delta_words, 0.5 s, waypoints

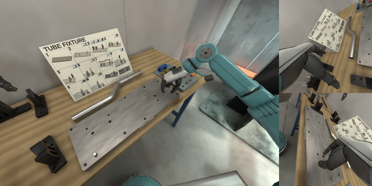R 144 390 361, -1 100 0, -100 -1 1, 14, tips 15 26 124, 15 68 126, 7 43 74. L -407 238 175, 0 100 0, 0 0 -100, 96, tips 15 12 123, 21 -106 124, 4 -106 125. Base. Camera 1337, 0 75 67, 100 0 0

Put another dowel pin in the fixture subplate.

R right 147 down 23 away 127 cw 18 tipright 1 open 1t500500500i500500500m500500500 L right 0 B500500500
